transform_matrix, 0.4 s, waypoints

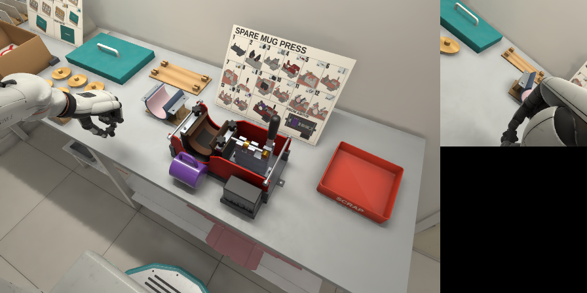R 489 361 102, 0 0 -100, 100 4 0, 10, tips 21 44 176, 22 88 178, 9 64 89, -15 61 79, -31 60 72. Base. Camera 223 -234 730, 50 31 -81, 51 -86 -2
matrix: -0.044 0.999 -0.002 0.489 0.999 0.044 -0.005 0.361 -0.005 -0.002 -1.000 0.102; gripper: 0.010; thumb: 0.021 0.044 0.176; index: 0.022 0.088 0.178; middle: 0.009 0.064 0.089; ring: -0.015 0.061 0.079; little: -0.031 0.060 0.072
base: 0.000 0.000 0.000

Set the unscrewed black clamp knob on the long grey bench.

matrix: -0.013 1.000 -0.005 0.487 1.000 0.013 0.004 0.379 0.004 -0.005 -1.000 0.041; gripper: 0.000; thumb: 0.024 0.063 0.170; index: 0.025 0.069 0.172; middle: 0.009 0.063 0.089; ring: -0.015 0.062 0.079; little: -0.030 0.059 0.073
